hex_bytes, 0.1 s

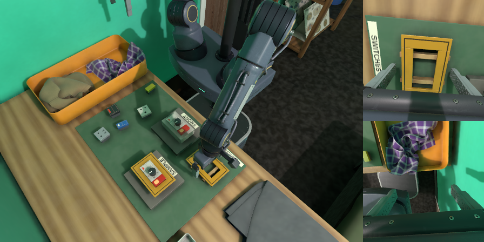R -249 595 960, 0 100 0, -67 0 74, 110. L 97 827 360, 0 100 1, -75 1 -66, 110. Base. Camera 866, 0 84 55, 100 0 0

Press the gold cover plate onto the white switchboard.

800800800800800800000800800800800800800000800800800
